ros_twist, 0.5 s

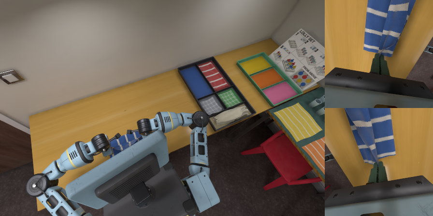R 467 -114 913, 14 0 -99, 99 0 14, 2. L 470 115 911, 13 0 -99, -99 0 -13, 2. Base. Camera 122 -42 1943, 41 -22 -89, -40 -92 4

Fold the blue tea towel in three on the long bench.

right_twist: {linear: {x: 0.040, y: 0.005, z: -0.024}, angular: {x: 0.00, y: 0.38, z: 0.02}}
right_gripper: {position: 0.000}
left_twist: {linear: {x: 0.033, y: 0.007, z: -0.025}, angular: {x: 0.00, y: 0.37, z: 0.00}}
left_gripper: {position: 0.000}
cmd_vel: {linear: {x: 0.000, y: 0.000}, angular: {z: 0.000}}
